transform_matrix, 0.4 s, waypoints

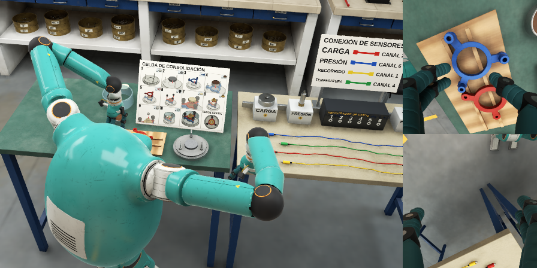R 297 -383 162, 0 0 -100, 0 100 0, 126, tips 0 -75 146, 12 74 147, -12 74 147. L 306 288 70, -2 0 -100, 99 13 -2, 54, tips 0 36 146, 12 -35 147, -12 -35 147. Base. Camera -615 -771 1260, 62 42 -66, 58 -81 4
right matrix: -1.000 -0.002 -0.004 0.297 -0.002 1.000 0.002 -0.383 0.004 0.002 -1.000 0.162; gripper: 0.126; thumb: 0.000 -0.075 0.146; index: 0.012 0.074 0.147; middle: -0.012 0.074 0.147
left matrix: -0.129 0.991 -0.016 0.306 0.992 0.129 -0.004 0.288 -0.002 -0.016 -1.000 0.070; gripper: 0.054; thumb: 0.000 0.036 0.146; index: 0.012 -0.035 0.147; middle: -0.012 -0.035 0.147
base: 0.000 0.000 0.000

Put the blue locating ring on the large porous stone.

right matrix: -1.000 -0.002 -0.004 0.297 -0.002 1.000 0.001 -0.383 0.004 0.001 -1.000 0.162
left matrix: -0.571 0.821 -0.013 0.304 0.821 0.571 -0.012 0.290 -0.002 -0.017 -1.000 0.057; gripper: 0.085; thumb: 0.000 0.052 0.146; index: 0.012 -0.051 0.147; middle: -0.012 -0.051 0.147
